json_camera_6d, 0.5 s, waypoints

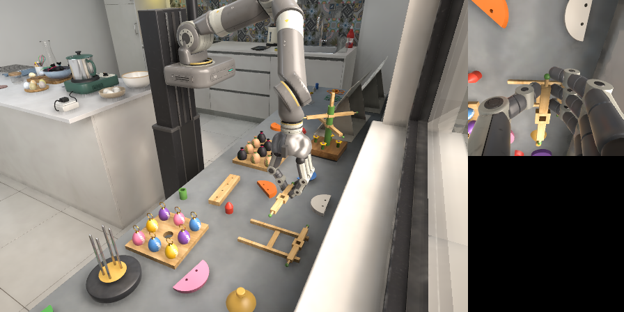R 170 88 892, 6 90 42, 88 15 -44, 11, tips 0 -19 176, 30 13 178, 0 16 179, -30 14 178. Base. Camera 1451, -3 -88 -48
{"arm": {"position": [0.170, 0.088, 0.892], "rotation": [0.464, -0.403, 0.789, 0.884, 0.147, -0.444], "gripper": 0.011, "thumb": [0.000, -0.019, 0.176], "index": [0.030, 0.013, 0.178], "middle": [0.000, 0.016, 0.179], "ring": [-0.030, 0.014, 0.178]}, "base": [0.000, 0.000, 0.000]}

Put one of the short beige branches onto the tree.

{"arm": {"position": [0.225, -0.084, 0.989], "rotation": [0.208, -0.443, 0.872, 0.975, 0.019, -0.223], "gripper": 0.000, "thumb": [0.000, -0.009, 0.173], "index": [0.030, 0.009, 0.176], "middle": [0.000, 0.009, 0.176], "ring": [-0.030, 0.009, 0.176]}, "base": [0.000, 0.000, 0.000]}
